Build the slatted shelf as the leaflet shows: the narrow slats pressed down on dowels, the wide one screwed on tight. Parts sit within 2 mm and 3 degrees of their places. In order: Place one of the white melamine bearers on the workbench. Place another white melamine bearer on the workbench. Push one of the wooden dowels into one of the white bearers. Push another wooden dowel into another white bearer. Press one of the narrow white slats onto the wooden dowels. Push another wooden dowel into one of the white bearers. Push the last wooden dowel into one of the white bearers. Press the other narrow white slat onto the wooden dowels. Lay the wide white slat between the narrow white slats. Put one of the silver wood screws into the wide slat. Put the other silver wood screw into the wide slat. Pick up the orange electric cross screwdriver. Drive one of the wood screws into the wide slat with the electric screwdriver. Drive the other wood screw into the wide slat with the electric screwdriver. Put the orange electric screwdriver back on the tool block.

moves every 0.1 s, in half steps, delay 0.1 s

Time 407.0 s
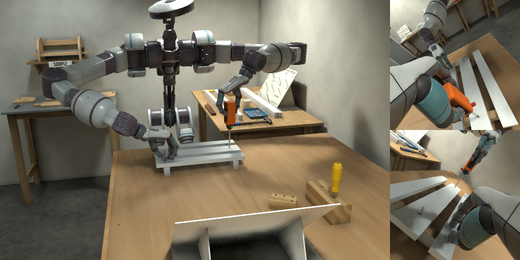C518 R464652630528596510590471533008t521544653i530572655m506572655e338576670 L536613665500600499594500535035t522470653i530415654m505415654e633562757

hold
L498514499
L498518499
L500518500
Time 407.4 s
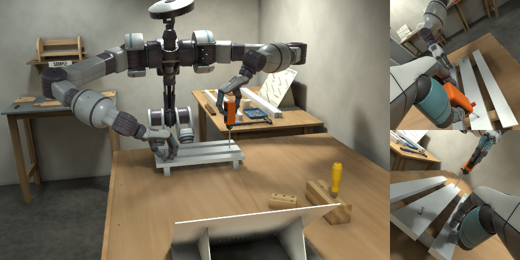C518 R464652630528596510590471533008t521544653i530572655m506572655e338576670 L536613666500600499594500535035t522470653i530415654m505415654e633562757

Lt504460486
L503520499
hold
L501520498
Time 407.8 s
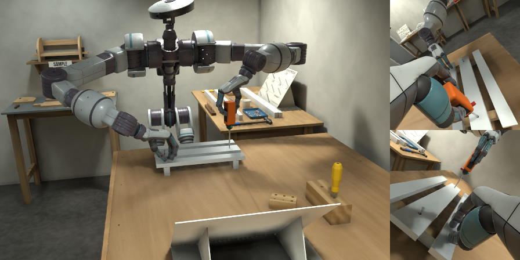C518 R464652630528596510590471533008t521544653i530572655m506572655e338576670 L536613666500600499594500535035t526471653i530414654m505417654e633562758

hold
L501520498
L501522498
hold
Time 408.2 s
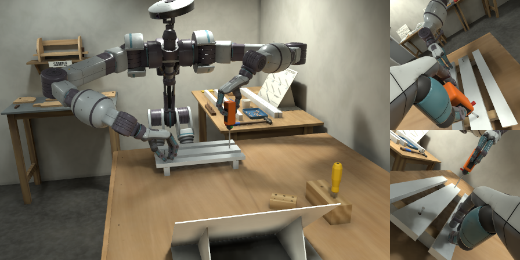C518 R464652630528596510590471533008t521544653i530572655m506572655e338576670 L536613666500600499594500535034t527471653i530414654m505417653e633562758

L499522497
Rt502492502
L499522497
hold
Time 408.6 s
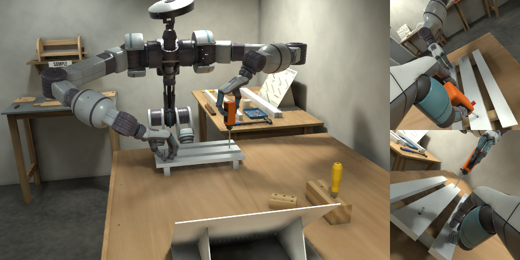C518 R464652630528596510590471534008t521544653i530572655m506572655e338576670 L536613666500600499594500535034t528471653i530414654m505418653e633562757

L501522498
L502524496
hold
L499524497502504501500
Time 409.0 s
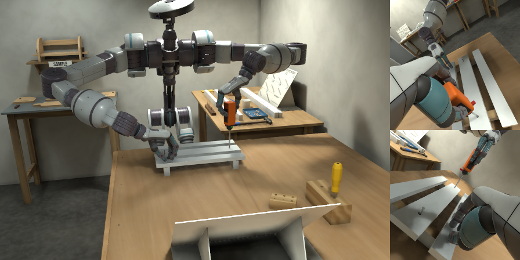C518 R464652630528596510590471534008t521544653i530572655m506572655e338576670 L536614666500600499594500535034t529471653i530414654m505418653e633562757

hold
L501524498
hold
L501524498
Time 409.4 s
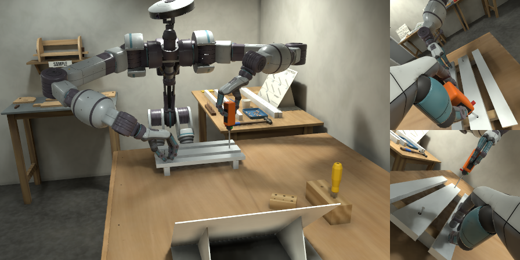C518 R464652630528596510590471534008t521544653i530572655m506572655e338576670 L536614666500600500594500535034t529471653i529414654m505418653e633563757

hold
L501526498
L501526498
L501526498
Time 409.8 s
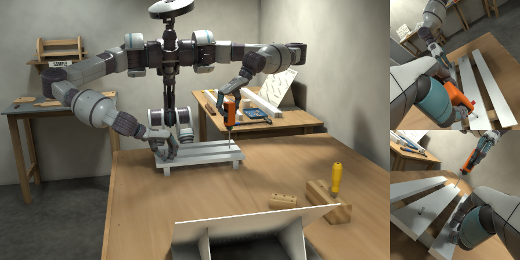C518 R464652630528596510590471534008t521544653i530572655m506572655e338576670 L536614666500600500594500535034t530471653i529414654m505419653e633563757

L501526498
L501526498
hold
hold
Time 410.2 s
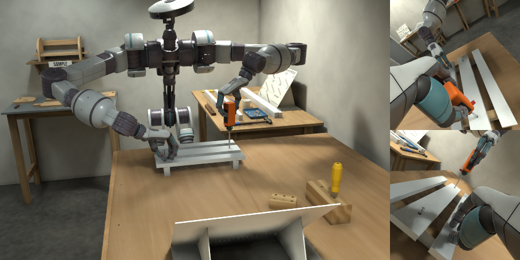C518 R464652630528596510590471534008t521544653i530572655m506572655e338576670 L536615666500600500594500535034t530471653i529414654m505419653e633563757

hold
hold
Rt503492502
hold
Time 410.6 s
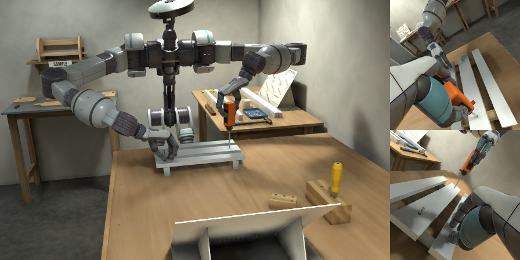C518 R464652630528596510590471534008t521544653i530572655m506572655e338576670 L536615666500600500594500535034t531471653i529414654m505419653e633563757

hold
hold
hold
Rt502492502
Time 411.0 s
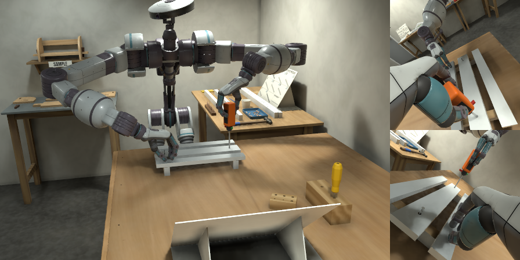C518 R464652630528596510590471534008t522544653i530572655m506572655e338576670 L536615666500600500594500535034t531471653i529414654m505419653e633563757

hold
hold
hold
hold
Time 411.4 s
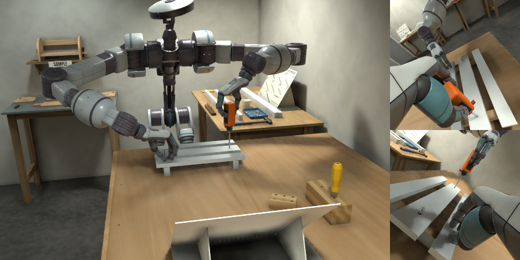C518 R464652630528596510590471534008t522544653i530572655m506572655e338576670 L536615666500600500594500535034t531471653i529414654m505419653e633563757

hold
hold
hold
hold
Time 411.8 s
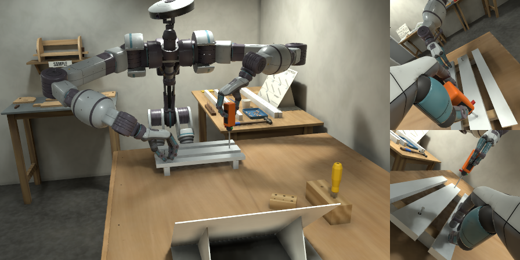C518 R464652630528596510590471534008t522544653i530572655m506572655e338576670 L536615666500600500594500535034t531471653i529414654m505419653e633563757

hold
hold
Rt501492502
hold
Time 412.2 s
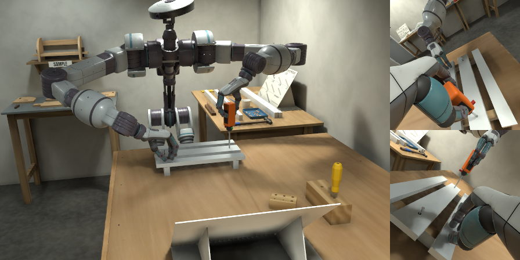C518 R464652630528596510590471534008t522544653i530572655m506572655e338576670 L536615666500600500594500535034t531471653i529414654m505420653e633563757

hold
hold
hold
Rt501493502
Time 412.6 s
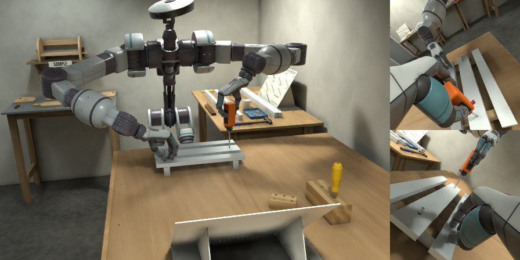C518 R464652630528596510590471534008t521544653i530572655m506572655e338576670 L536615666500600500594500535034t531471653i529414654m505419653e633563757

hold
hold
hold
hold
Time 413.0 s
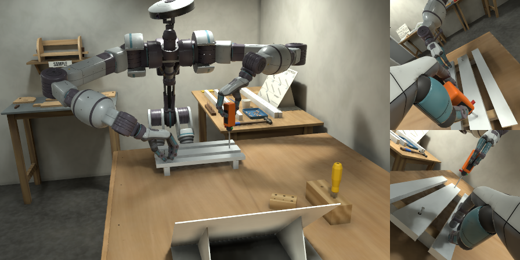C518 R464652630528596510590471533007t521544653i530572655m506572655e338576670 L536615666500600500594500535034t531471653i529414654m505420653e633563757

hold
Rt501492502
hold
hold
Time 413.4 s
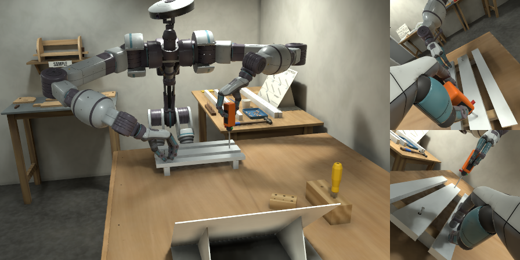C518 R464652630528596510590471533007t521544653i530572655m506572655e338576670 L536615666500600500594500535034t531471653i529414654m505420653e633563757

hold
hold
Rt500492501
hold
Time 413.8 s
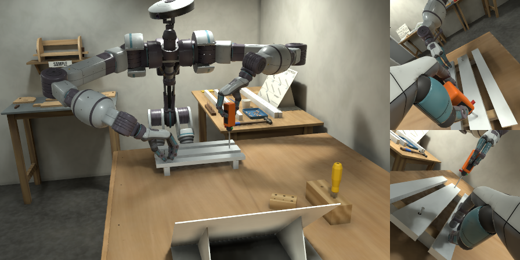C518 R464652630528596510590471533007t521544653i530572655m506572655e338576670 L536615666500600500594500535034t531471653i529414654m505420653e633563757

hold
hold
hold
hold
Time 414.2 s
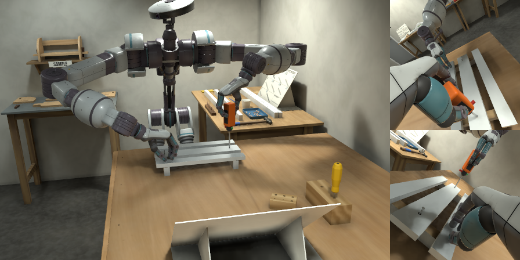C518 R464653630528596510590471533008t521544653i530572655m506572655e338576670 L536615666500600500594500535034t531471653i529414654m505420653e633563757

L501520498
hold
Rt501492502 L501522498
hold
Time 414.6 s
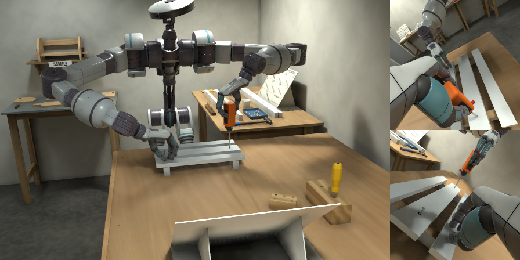C518 R464653630528596510590471533008t521544653i530572655m506572655e338576670 L536615666500600500594500535034t531471653i529414654m505420653e633563757

hold
hold
hold
hold
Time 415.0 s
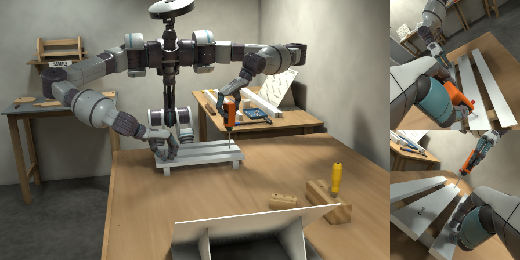C518 R464653630528596510590471533008t521544653i530572655m506572655e338576670 L536616666500600500594500535033t532471653i529414654m505420652e633563757

hold
Rt501493503
hold
hold
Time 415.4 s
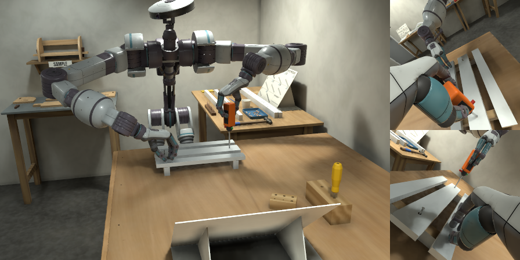C518 R464652630528596510590471533007t521544653i530572655m506572655e338576670 L536616666500600500594500535033t533471653i529414654m506421652e633563757

hold
hold
Rt501492501
hold
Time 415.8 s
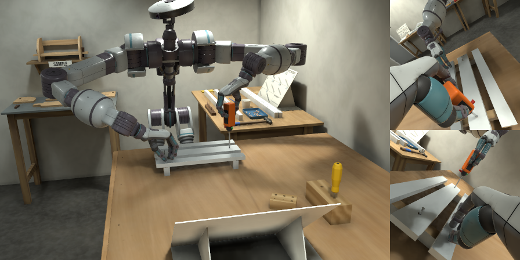C518 R464652630528596510590471533007t521545654i530572655m506572655e338576670 L536616666500600500594500535033t533471653i529414654m506421652e633563757

hold
Rt501491502
hold
hold
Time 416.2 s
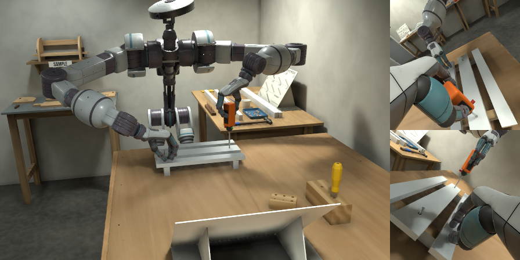C518 R464652630528596510590471533008t521544653i530572655m506572655e338576670 L536616666500600500594500535033t533471653i529414654m506421652e633563757

hold
hold
hold
hold
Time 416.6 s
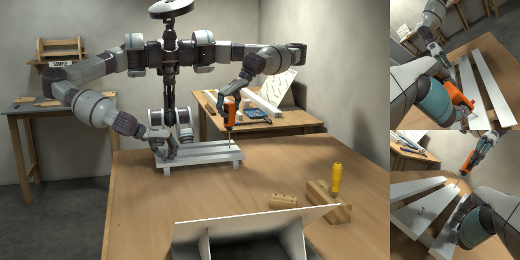C518 R464652630528596510590471533008t521544653i530572655m506572655e338576670 L536616666500600500594500535033t533471653i529414654m506421652e633563757

hold
hold
L502520496
hold
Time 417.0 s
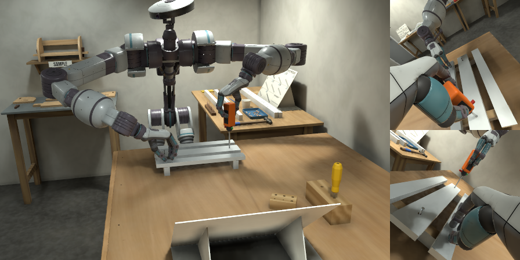C518 R464652630528596510590471533008t521544653i530572655m506572655e338576670 L536616666500600500594500535033t533471653i529414654m506421652e633563757

Rt501491501 L502522496
L501522498
hold
hold
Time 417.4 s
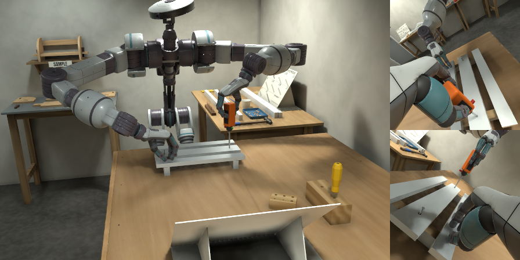C518 R464653630528596510590471533008t521544652i530572655m506572655e338576670 L536616666500600500594500535033t534471653i529414654m506421652e633563757

Rt501492502
hold
hold
hold
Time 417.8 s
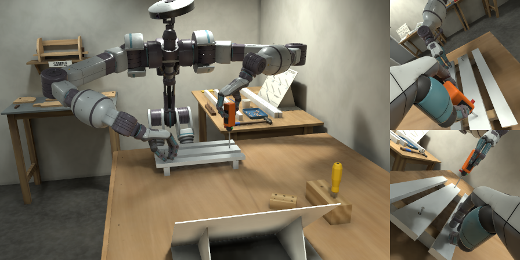C518 R464653630528596510590471533008t521544652i530572655m506572655e338576670 L536616666500600500594500535033t534471653i529414654m506421652e633563757

Rt501493503
L503518499
L503512499
L503502499
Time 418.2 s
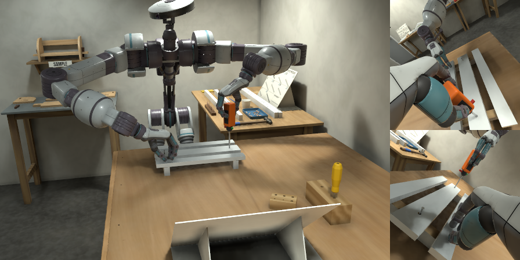C518 R464652630528596510590471533007t521544653i530572655m506572655e338576670 L536616666500600500594500535033t533471653i529414654m506421652e633563758

L500490500e500490500
L498478499
L498470499t500460486m501511496
L492468498
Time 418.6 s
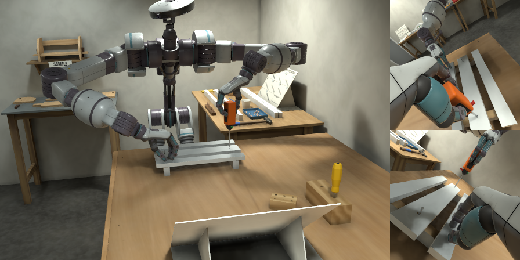C518 R464652630527596510590471533007t522544654i530572655m506572655e338575670 L536613666500600500594500534035t526471653i530414654m505417653e633562758

Rt499492501 L478468495t503460485i499528491m501513495
L462470491
Rt499492501 L447470490
L432476487t503460486e484490440
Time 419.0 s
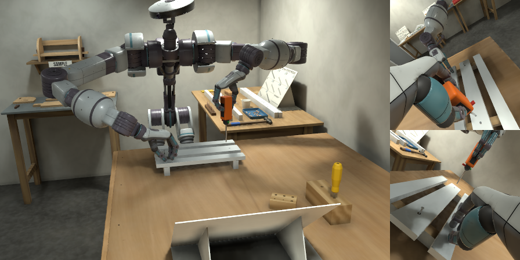C518 R464652630527596510590471533008t522544653i530572655m506572655e338575670 L530606665500600500594500534034t528471653i529414655m506418653e632561754

L420488485
L412498483
Rt499492502 L406498482t503460486m500512496e468496415
L404496481
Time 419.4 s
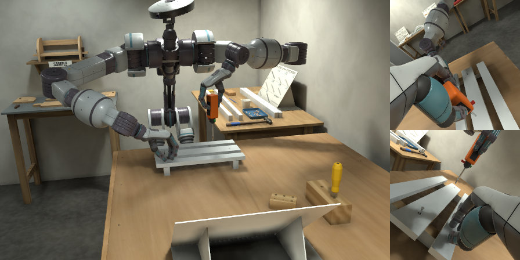C518 R464653630527596510590471533008t522544653i530572655m506572655e338575670 L513604662500600500594500533034t529470653i529413655m506418653e628560739

L403496482
L403500482e454496412
L401498482t503460486
L401498482
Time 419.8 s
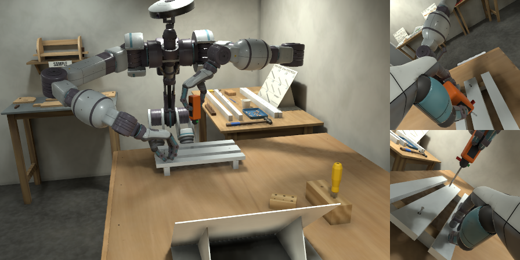C518 R464652630527596510590471533008t522544653i530572655m506572655e339575670 L493604659501600500594499534034t531470653i529413655m505419653e619559720

L403498482e440492416
L406500484
L411498484
L422498486e443492440
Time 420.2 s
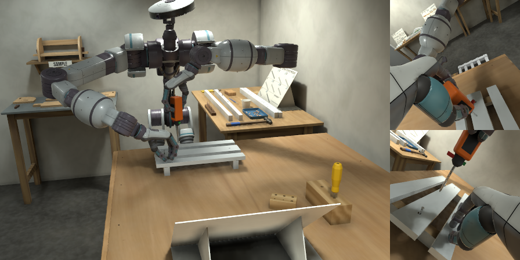C518 R464653630527596510590471533007t522544653i530572655m506572655e338576670 L473604656501600501594499533033t533470653i529413655m505419653e606557702

L435498490
L452504493
Rt498491502 L470512493
L485512494
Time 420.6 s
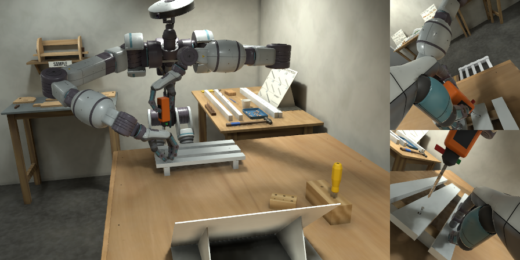C518 R464653630527596510590471533007t522544653i530572655m506572655e338575670 L460604654501600500594499533033t533470653i529413655m505420653e595556691

L495506497
hold
hold
L500504496
L500508491503500499500
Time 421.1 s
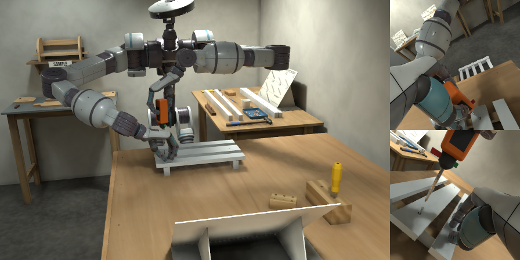C518 R464652630527596510590471533008t521544653i530572655m506572655e338575670 L459606654500600500594500534033t533470653i529413655m505420653e594557690

L499510488505500498500
L499510488
L500510491503500499500
L500510496503500499500
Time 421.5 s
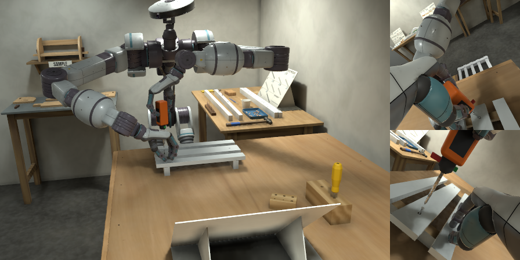C518 R464652630527596510590471533007t521544653i530572655m506572655e338575670 L459607652501600502594498533033t533470653i529413655m505420653e593558689

L500508496
L497506496
hold
hold
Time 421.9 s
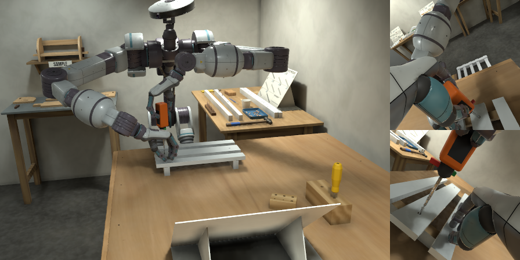C518 R464652630527596510590471533008t521544653i530572655m506572655e338575670 L459609651501600503594498533033t533470653i529413655m505420653e592560689

L501500498
hold
hold
L501500498
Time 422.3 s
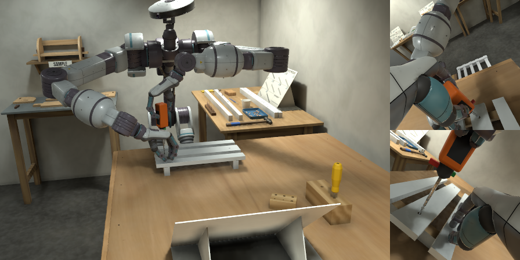C518 R464652630527596510590471533008t521544653i530572655m506572655e338575670 L459610651501600503594498533033t533470653i529413655m505420653e592560689

L503500499
L503502499e504494502
hold
L501504498
L501504498
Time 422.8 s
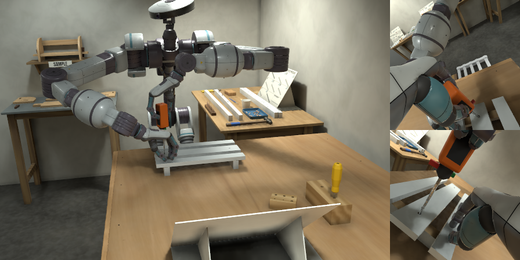C518 R464652630527596510590471533007t521544653i530572655m506572655e338575670 L459610651501600503594498533033t533470653i529413655m505420653e593559689

hold
L501504498
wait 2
L499506497
hold
L499508497
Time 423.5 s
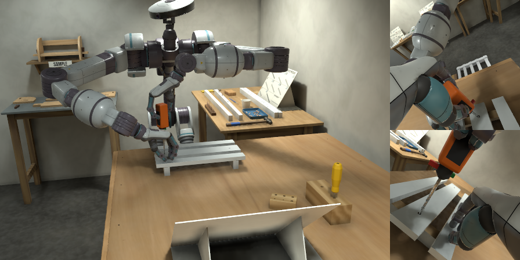C518 R464652630527596510590471533008t521544653i530572655m506572655e338575670 L459610652501600503594498533033t533470653i529413655m505420653e593559689

L499510497
hold
Rt499491502 L501508498
hold
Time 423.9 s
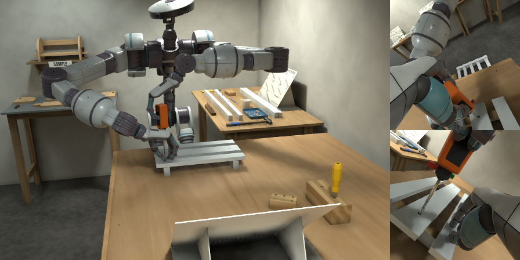C518 R464652630527596510590471533008t521544653i530572655m506572655e338575670 L459611651501600503594498534033t535470653i529413655m505420653e592560689

L501510498
L501510498
L501510498
L501512498
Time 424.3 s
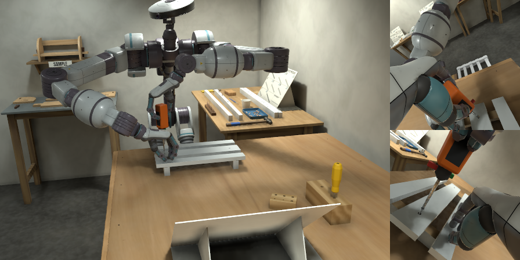C518 R464652630527596510590471533008t521544653i530572655m506572655e338576670 L459611652501600503594498534032t535470653i528413655m505421653e593560689

Rt500491502
Lt497461486
L502512496
hold
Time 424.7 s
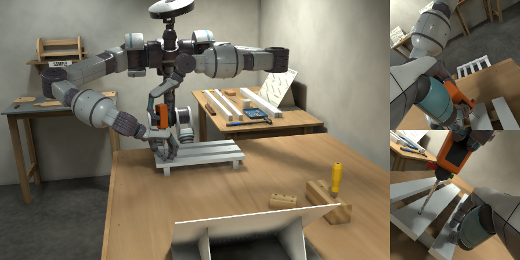C518 R464652630527596510590471533008t521544653i530572655m506572655e338576670 L459611652501600503594498534032t536470653i528413655m505421652e593560689

L502514496
hold
L501516498
hold
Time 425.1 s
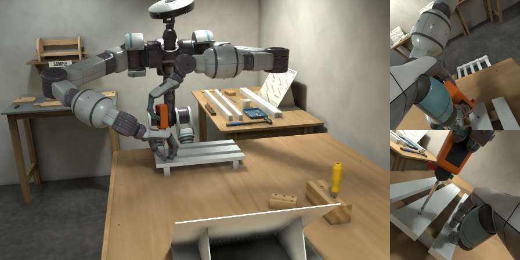C518 R464652630527596510590471533008t521544653i530572655m506572655e338576670 L459612652501600503594498534032t536470653i528413655m505421652e593560689

L502516496t496462486
hold
hold
L504516497
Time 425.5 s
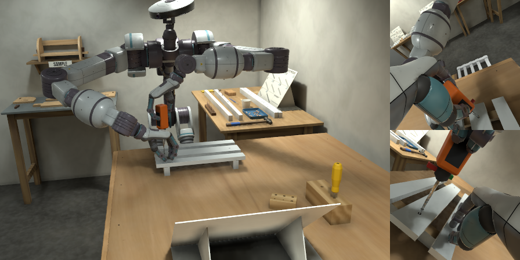C518 R464652630527596510590471533008t521544653i530572655m506572655e338576670 L459612652501600503594498534032t535470653i528413655m505421652e593561689

L504516497
Lt495462486
L501516498
L501518498
